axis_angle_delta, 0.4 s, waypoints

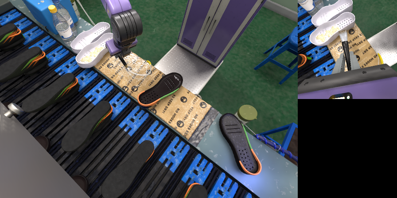R 680 -121 126, -14 -42 -89, -95 32 0, 17. Camera 982 272 684, -35 -24 -91, -63 77 4

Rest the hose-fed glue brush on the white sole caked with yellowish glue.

position: 1.3 -5.9 1.6; rotation: 0.16 -0.01 0.99 24.9; gripper: 0.0
